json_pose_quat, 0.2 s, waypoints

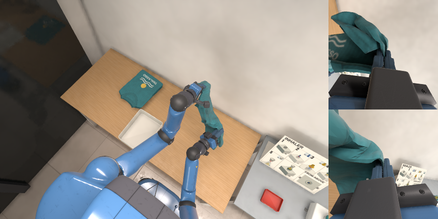R 628 -91 1314, 95 -27 -13, -14 -78 61, 7. L 669 105 1555, 85 -10 -51, 51 -6 86, 7. Base. Camera 149 -31 2388, 34 24 -91, 57 -82 0
{"right": {"position": [0.628, -0.091, 1.314], "rotation": [0.301, 0.736, 0.144, 0.589], "gripper": 0.007}, "left": {"position": [0.669, 0.105, 1.555], "rotation": [0.370, 0.649, 0.579, 0.328], "gripper": 0.007}, "base": [0.000, 0.000, 0.000]}

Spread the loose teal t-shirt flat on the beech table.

{"right": {"position": [0.630, -0.074, 1.291], "rotation": [0.282, 0.741, 0.077, 0.604], "gripper": 0.006}, "left": {"position": [0.676, 0.095, 1.553], "rotation": [0.362, 0.660, 0.576, 0.319], "gripper": 0.006}}
